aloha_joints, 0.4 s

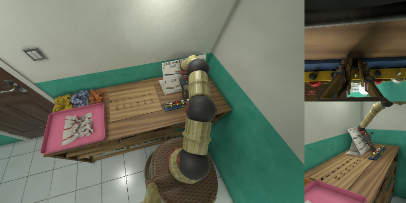R joints 23 56 23 55 -13 80 -16, 555 -284 31, -59 0 -81, 0 -100 0, 14. Torso joints 257. Base. Camera 47 171 934, 50 -13 -86, -25 -97 0
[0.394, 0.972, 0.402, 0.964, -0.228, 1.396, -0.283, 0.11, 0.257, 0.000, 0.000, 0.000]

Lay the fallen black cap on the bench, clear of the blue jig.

[0.394, 0.953, 0.402, 0.975, -0.227, 1.402, -0.285, 0.07, 0.257, 0.000, 0.000, 0.000]
